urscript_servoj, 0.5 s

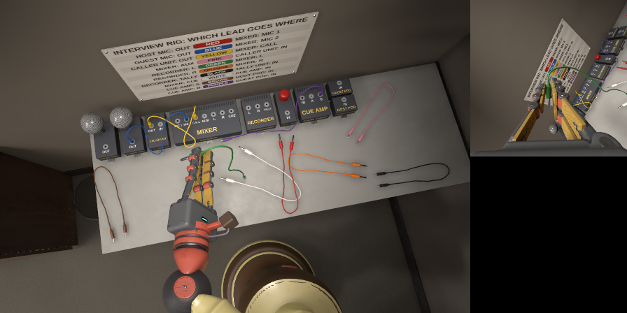R joints -58 -19 9 113 -70 51 -35, 463 314 597, 91 9 -40, -28 -58 -76, 12. Torso joints 196. Base. Camera 327 219 1294, 21 3 -98, 11 -99 -1
servoj([-1.0150, -0.3381, 0.1649, 1.9798, -1.2260, 0.8842, -0.6117])
rq_move(232)
set_torso([0.196])
set_base([0.000, 0.000, 0.0000])

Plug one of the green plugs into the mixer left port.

servoj([-0.9890, -0.1756, 0.2917, 2.0087, -1.5749, 0.9531, -0.4910])
rq_move(255)
set_torso([0.198])
set_base([0.000, 0.000, 0.0001])
